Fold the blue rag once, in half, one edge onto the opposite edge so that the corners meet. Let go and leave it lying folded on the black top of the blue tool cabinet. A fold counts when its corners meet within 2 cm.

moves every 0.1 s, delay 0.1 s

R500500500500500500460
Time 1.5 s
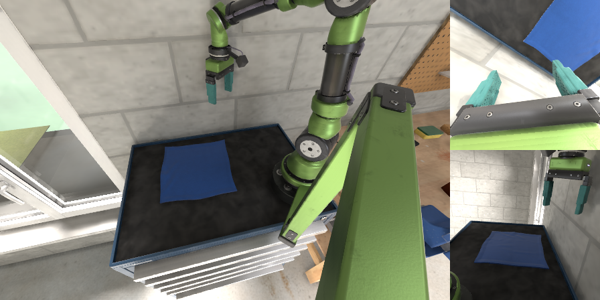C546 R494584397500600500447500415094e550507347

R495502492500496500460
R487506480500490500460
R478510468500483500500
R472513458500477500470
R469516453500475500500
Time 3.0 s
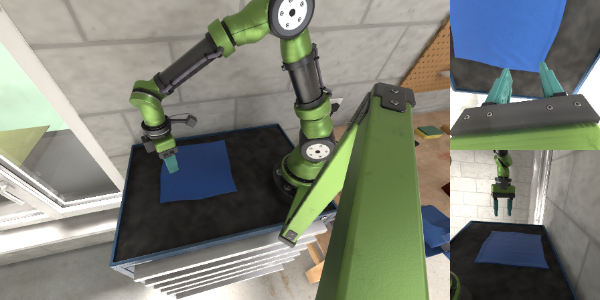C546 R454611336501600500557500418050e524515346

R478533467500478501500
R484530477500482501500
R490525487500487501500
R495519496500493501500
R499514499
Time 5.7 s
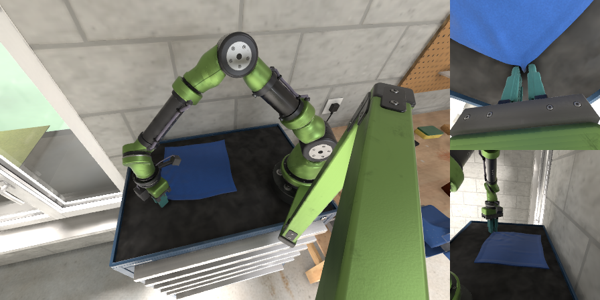C546 R445637321500600500582500442009e502531343

hold
hold
hold
R500500497500499500500
R502497485500495500500
R505494473500491500500
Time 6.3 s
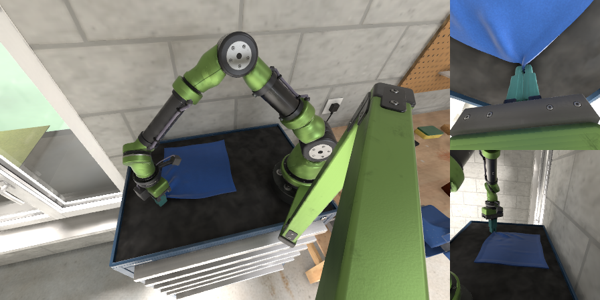C546 R445637321500600500582500443004e503531343

R506492467501489500500
R506491469500490500500
R502485484500501500500
R498478502500512500500
R494474514499518500500
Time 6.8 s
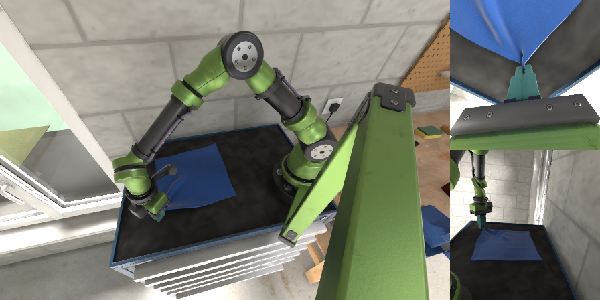C546 R448632307500600500588500453004e504530337

R492474520499519499500
R489476525500519499500
R487479528501519500500
R486483533500518500500
R485487537500518500500
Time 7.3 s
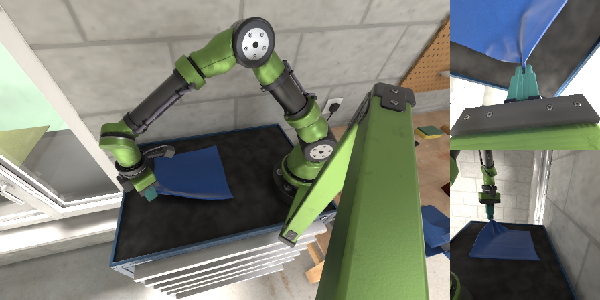C546 R443619318500600500567500426004e508525340

R483493540500519500500
R481500543500519500500
R480508546500518500500
R481513544500517500500
R488510528501511500500
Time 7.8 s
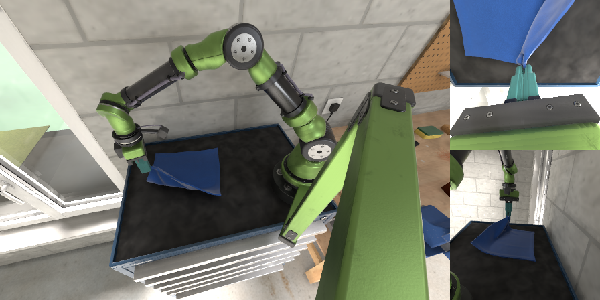C546 R433617340500600499538499407003e505529347

R496504510
hold
hold
hold
hold
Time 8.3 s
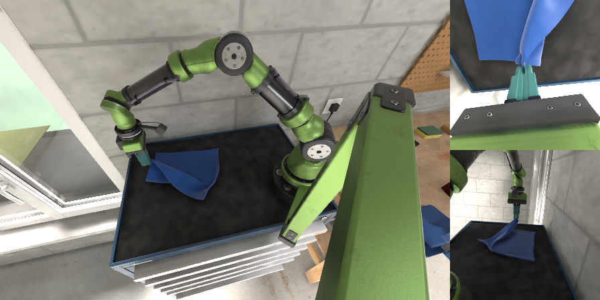C546 R430619348500600500528500404003e502533349

hold
hold
hold
hold
hold
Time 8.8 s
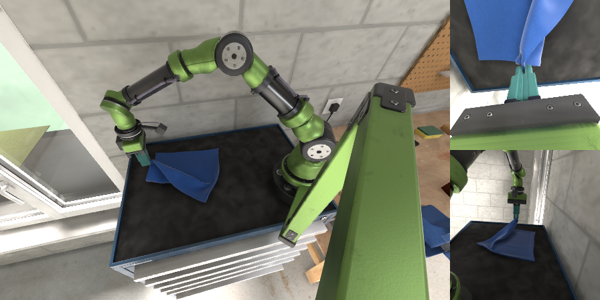C546 R430619348500600500529500404003e502532349

hold
hold
hold
R496496513500508500500
R493494526500515500500
R492501531499517500500
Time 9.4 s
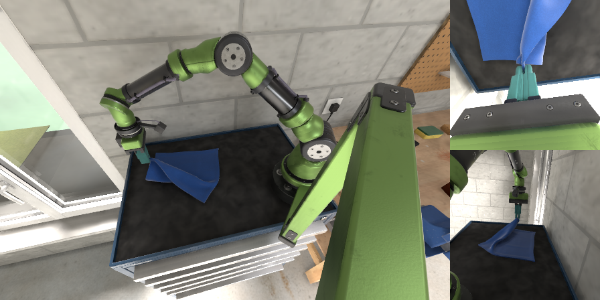C546 R429618351500600500521500402003e502533349

R492511528500517500500
R492518525500517500490
R493522522500517501500
R493526520500517501500
R494527518501516500500
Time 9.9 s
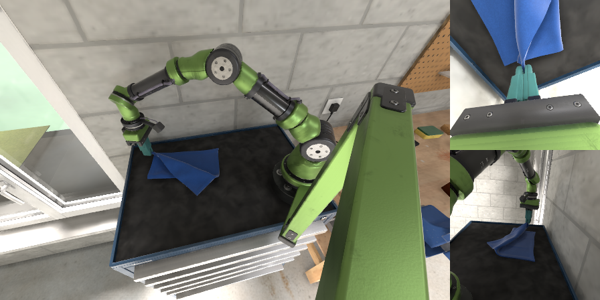C546 R425626365500600500489500401003e498540354

R496518511500510500500
hold
hold
hold
hold
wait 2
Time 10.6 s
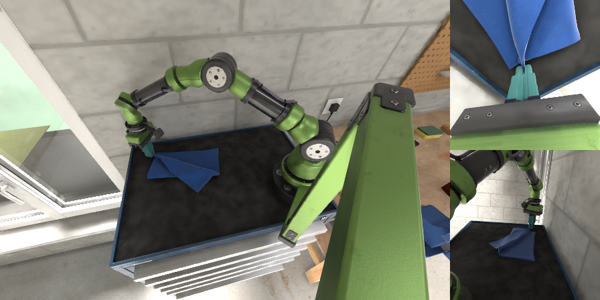C546 R424632369500600500478500403003e495545356

R500500500500500500532
hold
hold
hold
hold
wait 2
